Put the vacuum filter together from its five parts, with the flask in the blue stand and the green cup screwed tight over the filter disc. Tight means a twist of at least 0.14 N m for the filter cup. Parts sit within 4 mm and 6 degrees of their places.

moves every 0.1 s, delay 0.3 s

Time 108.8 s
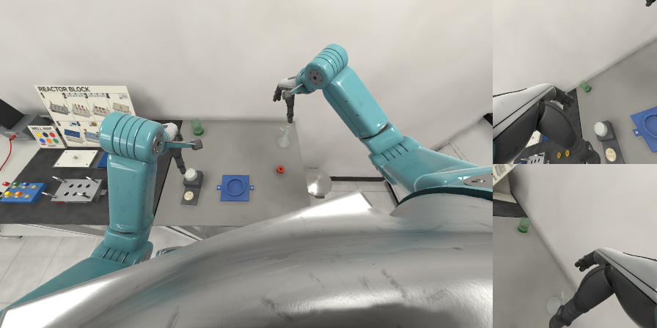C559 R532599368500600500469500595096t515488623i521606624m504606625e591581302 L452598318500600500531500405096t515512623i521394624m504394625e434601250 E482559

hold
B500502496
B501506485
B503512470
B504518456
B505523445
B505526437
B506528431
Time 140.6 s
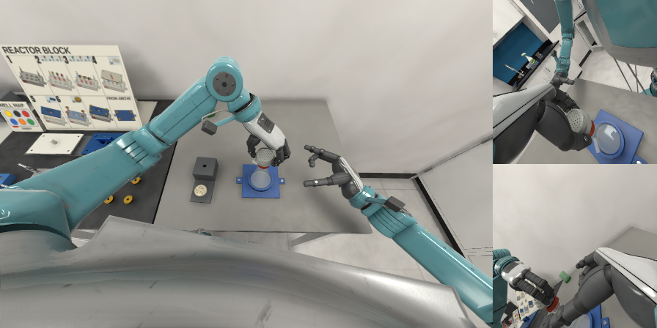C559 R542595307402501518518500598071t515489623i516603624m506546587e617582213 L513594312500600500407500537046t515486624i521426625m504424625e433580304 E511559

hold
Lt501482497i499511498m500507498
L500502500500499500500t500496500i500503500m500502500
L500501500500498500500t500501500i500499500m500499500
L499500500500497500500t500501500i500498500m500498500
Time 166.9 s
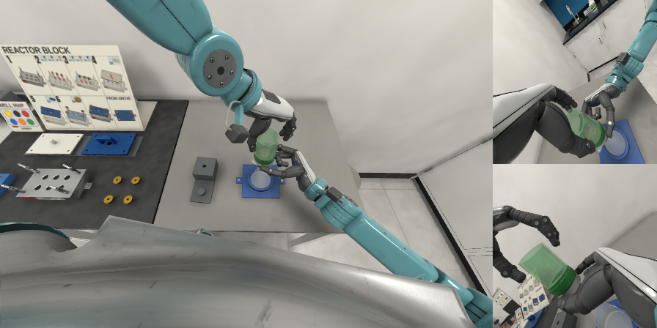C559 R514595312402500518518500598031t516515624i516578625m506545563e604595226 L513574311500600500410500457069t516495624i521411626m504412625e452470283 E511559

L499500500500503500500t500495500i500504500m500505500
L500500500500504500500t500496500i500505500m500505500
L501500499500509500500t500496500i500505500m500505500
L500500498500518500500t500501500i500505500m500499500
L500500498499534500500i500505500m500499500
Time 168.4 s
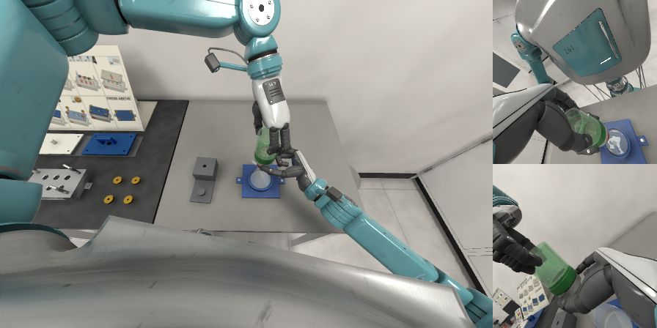C559 R514595312402500518518500598031t517515625i516578625m506545563e604595225 L512575312500600500474500596046t516486624i521427626m504423625e442518318 E511559

L501500499500557501500
L501500499500558500500
L502501499500556500500e525497491
L502501499500545501500e518489491
L502500498500531501500
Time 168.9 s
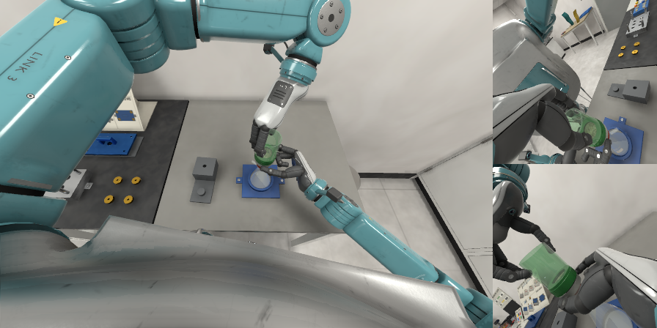C559 R514595312402500518518500598031t515515625i516578626m506545563e604595225 L511575312501600500571499571046t517486624i520427626m504424625e464521315 E511559

L501500498500517500500
L501500498500507500500
hold
Lt500463489
Lt500470493i500522494m501509498
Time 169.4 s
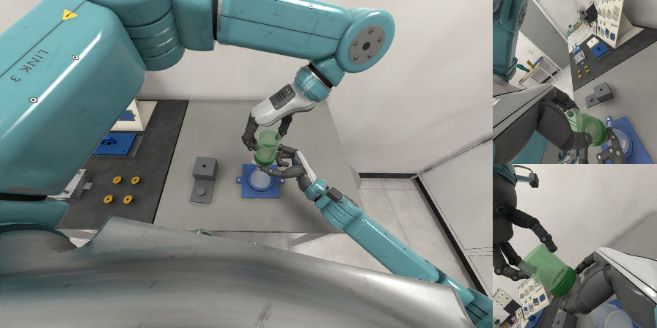C559 R514595312402500518518499598031t514515625i516578625m506545563e604595225 L512574312500600500596500529046t517486624i520426626m504424625e468517313 E511559

L501500498500499500500t500488499i500509499m500503500e502496499
L501500498500498500500t500501500i500499500m500499500
L501501499500498500500t500501500i499499500
Rt504519497 L501501499500497500500t500501500i499498500m500498500
L500500500500492500500t500501500i499498500m500498500
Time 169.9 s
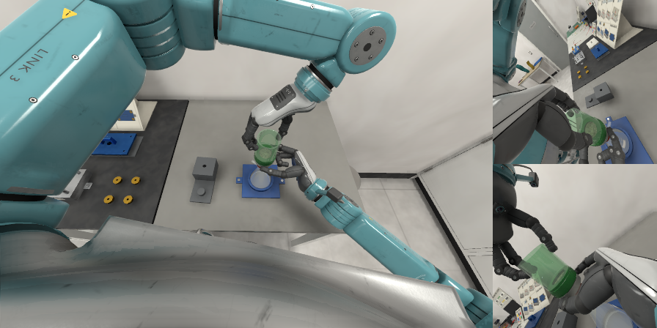C559 R514595312402500518518499598031t514515625i516578625m506545563e604595225 L512575312500600500595500530048t517488625i521426626m504423625e469517312 E511559

L500500500500485500500t499504500i500495500m500495500
L500500499500472500500t498508499i500488499m500490500
L499501499500460500500t498508499i501485499m500490500
L499501499500453500500t499504500i500492499m500494500e478504508
L499500499500451500500i500498500m500499500
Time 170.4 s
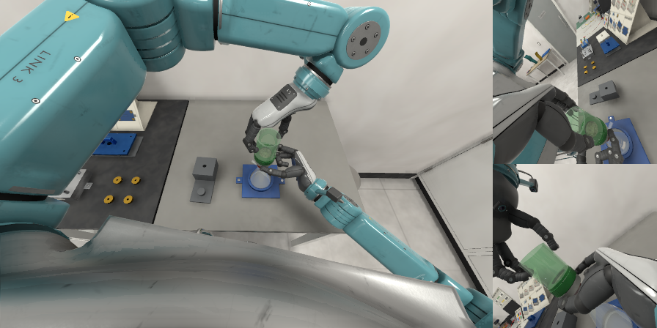C559 R514595312402500518518500598031t516515625i516578625m506545563e604595226 L512575312500600500585500552060t516493624i521418626m504416625e467518313 E511559

L500499499500451500500t500499500i500502500
L500500499500452499500t500499500
L500500499500452499500t500499500e457497505
L500499499499451500500
L500499499499451500500e456490499
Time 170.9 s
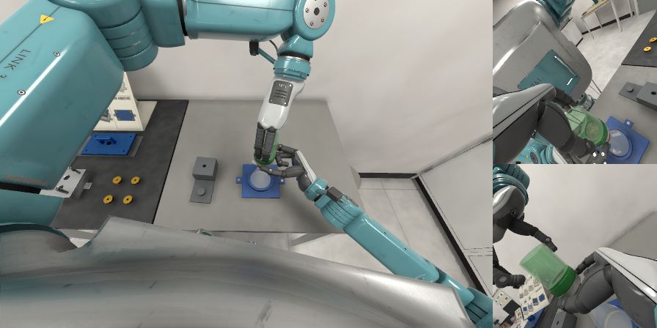C559 R514595312402500518518500598031t516515625i516578625m506545563e604595226 L512575311500600501513499599070t515496624i521411625m504411625e452520318 E511559

L500500499500452499500
L501500499501452499500e459481491
L501500499500453499500
L500500499500465499500
L500500500500480499500e489484492
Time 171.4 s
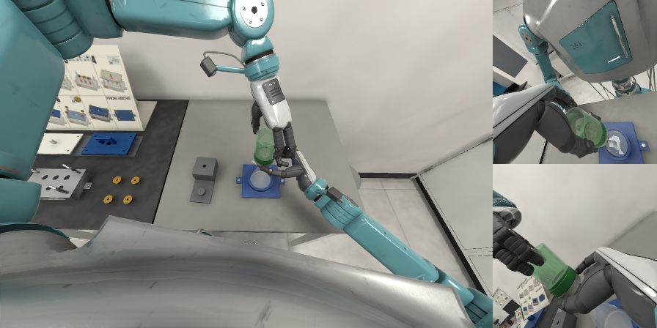C559 R514595312402500518518500598031t516515625i516578625m506545563e604595225 L512575311499600500430499571070t515496624i521411625m504411625e430514316 E511559

L500500500500491500500
hold
hold
L500500500500502500500t500497500i500503500m500502500
Lt500494500i500506500m500505500
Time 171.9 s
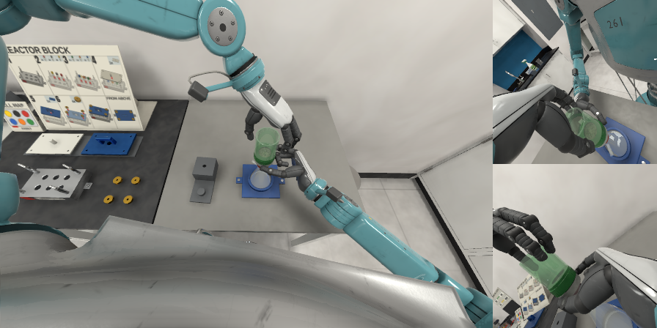C559 R514595312402500518518500598031t516515625i516578625m506545563e604595226 L512575311500600500409500541070t515496624i521411625m504411625e424507313 E511559

L501500500500503500500i500506500m500505500
L500500500500503500500t500495500i500506500m500505500
L500500500500503500500t500495500i500505500m500505500
L500500500500504500500i500505500m500505500
L500500500500509500500t500501500i500505500m500505500
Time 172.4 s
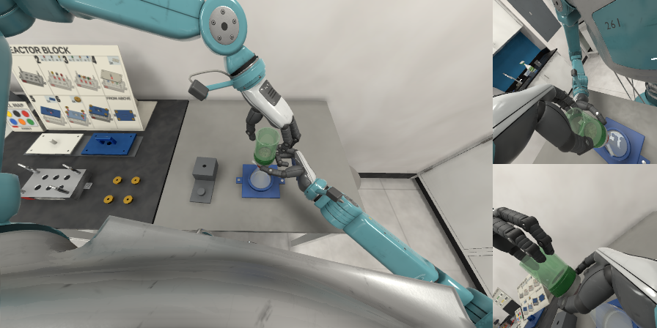C559 R514595312402500518518500598031t516515625i516578625m506545563e604595226 L513575311500600500411500545058t515490624i521418625m504416625e424508313 E511559

L499500500500518500500i500505500m500505500
L499501501500534500500i500504500m500505500e520518509
L499501501500548500500t499500500i500504500m500505500
L500500500500555500500t499492500m500501500e546517508
L500501501500557500500t500476497i500511498m501504498
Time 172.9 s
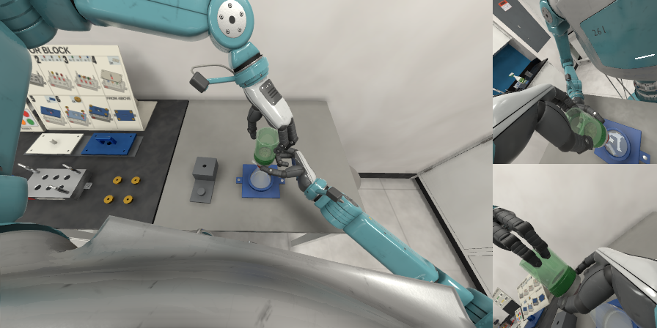C559 R514595312402500518518500598031t516515625i516578625m506545563e604595226 L512575311500600500428500569051t516491624i521425625m504424625e429514316 E511559

L500501501501557500500t502464492i500519495m501509497e551508499
L500501501501555501500t502462491i499522494m501512497
L500500501500543501500t502462490i499524493m500514496e537501494
L500501500500530501500
L499501500501524501500i499524493
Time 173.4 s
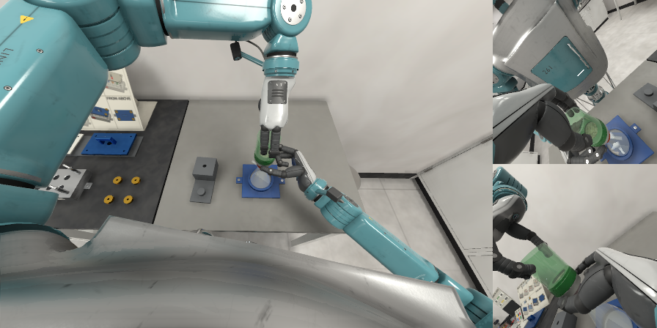C559 R514595312402500518518500598031t516515625i516578625m506545563e604595225 L512575312501600500521500598047t516487624i521426625m504424625e453521317 E511559

L500501500501522500500
L501501500501522500500e514498496
L500501500501522500500
L500501500501521500500
L500501500500521500500e509496496
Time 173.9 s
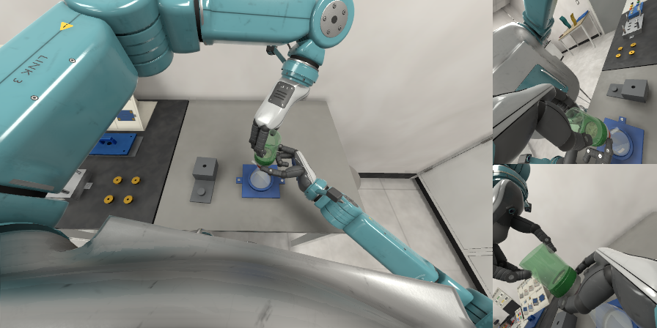C559 R514595312402500518518500598031t516515625i516578625m506545563e604595225 L512575312500600500564500577046t516487624i521426625m504425625e463521315 E511559

L500501500500522500500
L501501500501522500500
L501501500501522500500e507493496
L501501500501522500500e506488495
L501500500501521500500
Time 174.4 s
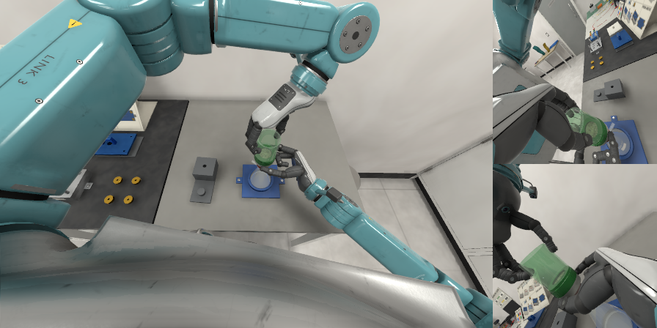C559 R514595312402500518518499598031t515515625i516578625m506545563e604595225 L512575312500600500589500546046t517487624i521426625m504425625e467520314 E511559

L501500500500521500500
L501501500500518500500e500495498
L500501500501513499500
L500500500501507499500
Lt498462489
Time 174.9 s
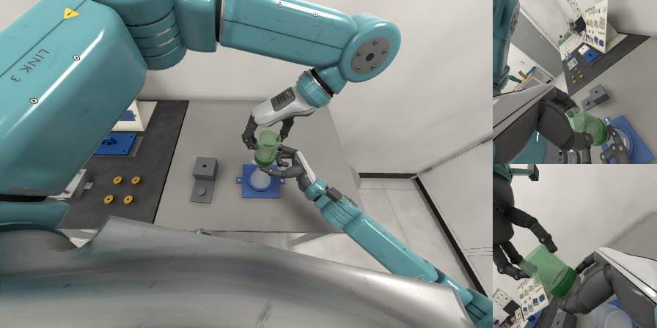C559 R514595312402500518518499598031t515515625i516577625m506545563e604595225 L512575312499600499599501510046t519487624i521426625m504425625e469516312 E511559

hold
L501500500500501500500
hold
Lt497462490
Lt497471494i500519496m501510498
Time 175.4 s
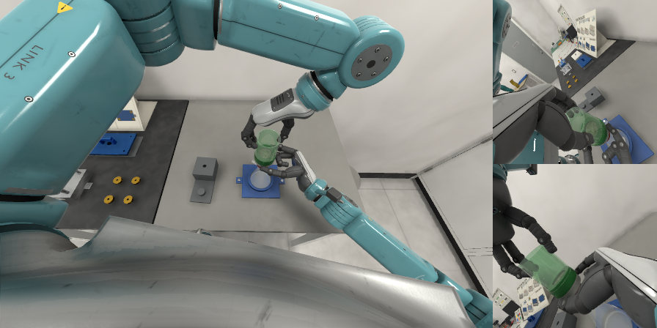C559 R514595312402500519519500598031t515515625i516577625m506545563e604595225 L512575312500600500600500504046t519487624i521426625m503425625e469515312 E511559

L500500499500499499500t499490499i500506499m500503499
L500500500500498499500t500501500i500499500m500499500
L500501500500498499500t500501500m500499500
L500501500500497500500t500501500i500499500m500498500
L500500499500492500500t500502500i500498500m500498500
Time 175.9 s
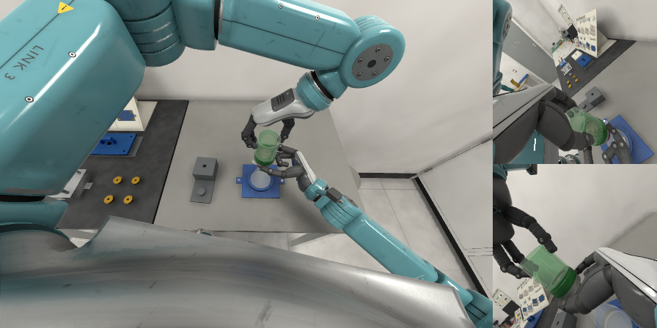C559 R514595312402500519519500598031t515515625i516577625m506545563e604595225 L512575312500600500600500506049t519488625i521424625m503424625e469515312 E511559

L499500500500485500500t499504500i500495500m500495500
Rt503520496i500482497 L499500500500474500500t497508500i500488500m500490500
L500501500500465500500t497506500i500489500m501490500
L500500500500461500500t497503500e489515507
L499500499500460500500i500498500
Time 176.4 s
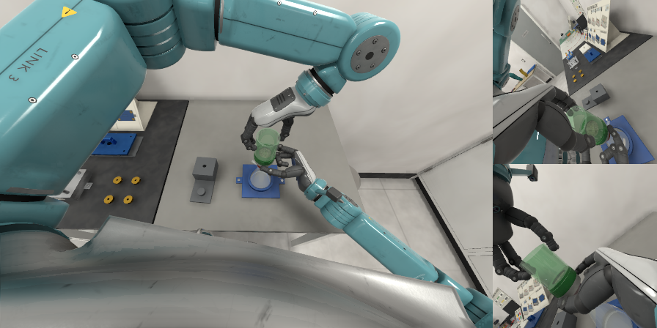C559 R514595312402500518518500598031t516515625i515578625m506545563e604595226 L512575312500600500596500529061t519493625i521417625m503417625e469517313 E511559

L499500499500460500500t499499500e482504507
L500500499500462500500
L500500499500472500500e482497504
Rt501518497i503481497 L500500499500483500500
L500500500500492500500
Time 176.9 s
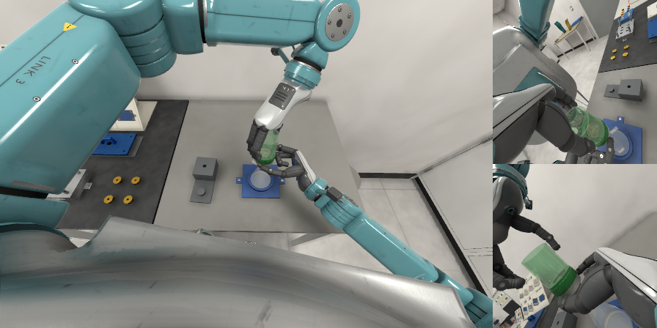C559 R514595312402500518518500598031t517516624i514578625m506545563e604595226 L512575312500600500552500586070t516496625i521411625m504411625e461521316 E511559

L500500500
hold
hold
L500500500500502500500t499496500i500505500m500505500
Rt500518497
L500500500500503500500t500496500i500505500m500505500
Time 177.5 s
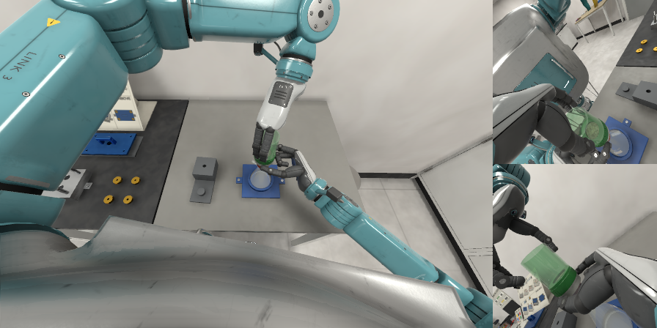C559 R514595312402500518518500598031t517516624i515578626m506545563e604595226 L512575311500600500537500593070t516496625i521411625m504411625e458521317 E511559

L499500500500503500500t500496500i500505500m500505500
L500500500500503500500i500505500m500505500
L500500500500504500500t500501500i500505500m500505500
L500500500500509500500t500502500i500505500m500505500
L500500500500515500500i500505500m500505500
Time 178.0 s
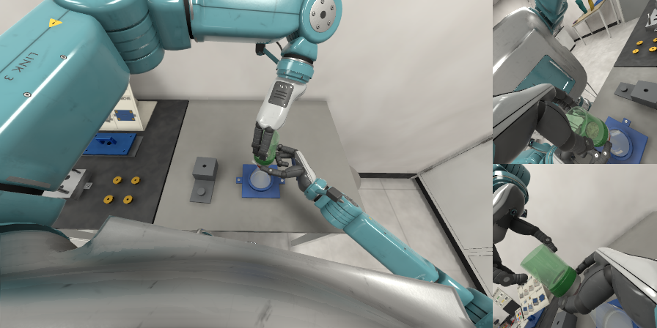C559 R514595312402500518518500598031t516515624i515578626m506545563e604595226 L512575311500600500541500591058t515491625i521418625m504418625e458521316 E511559

L500500500500519500500i500505500m500505500
L500500501500521500500i500505500m500505500e513497496
L501500501500522500500i500501500m500505500
L501500501500522500500m500505500
L500500500500521500500t500493500i500505499m500501500
